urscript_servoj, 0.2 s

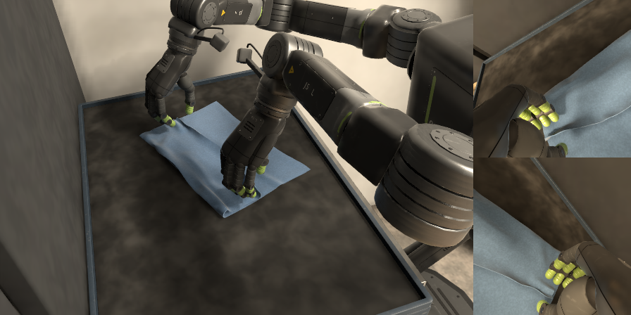R joints 91 56 -64 96 -101 84 -161, 538 -285 31, -13 -5 -99, 93 33 -14, 31, tips 15 23 124, 21 69 125, 4 69 125, -13 70 122, -27 73 109. L joints 117 5 -94 95 82 -95 108, 456 -60 32, -13 -4 -99, -93 -33 14, 32, tips 15 -23 124, 21 -69 126, 4 -70 125, -12 -71 122, -28 -73 110. Torso joints 224. Camera 618 463 567, -19 -72 -67, -95 30 -4
servoj([1.5826, 0.9783, -1.1150, 1.6822, -1.7564, 1.4744, -2.8166]) # right
rq_move(172) # right
set_thumb([0.015, 0.023, 0.124]) # right
set_index([0.021, 0.069, 0.125]) # right
set_middle([0.004, 0.069, 0.125]) # right
set_ring([-0.013, 0.070, 0.122]) # right
set_little([-0.027, 0.073, 0.109]) # right
servoj([2.0358, 0.0856, -1.6422, 1.6506, 1.4387, -1.6643, 1.8777]) # left
rq_move(170) # left
set_thumb([0.015, -0.023, 0.124]) # left
set_index([0.021, -0.069, 0.126]) # left
set_middle([0.004, -0.070, 0.125]) # left
set_ring([-0.012, -0.071, 0.122]) # left
set_little([-0.028, -0.073, 0.110]) # left
set_torso([0.224])

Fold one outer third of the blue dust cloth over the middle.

servoj([1.5665, 1.0190, -1.1087, 1.7326, -1.7464, 1.4689, -2.8055]) # right
rq_move(183) # right
set_thumb([0.015, 0.026, 0.124]) # right
set_index([0.021, 0.068, 0.125]) # right
set_middle([0.004, 0.068, 0.126]) # right
set_ring([-0.013, 0.069, 0.122]) # right
set_little([-0.027, 0.070, 0.109]) # right
servoj([2.0333, 0.0736, -1.6374, 1.6798, 1.4429, -1.6741, 1.9181]) # left
rq_move(186) # left
set_thumb([0.016, -0.031, 0.123]) # left
set_index([0.021, -0.064, 0.125]) # left
set_middle([0.004, -0.068, 0.125]) # left
set_ring([-0.012, -0.068, 0.122]) # left
set_little([-0.028, -0.070, 0.110]) # left
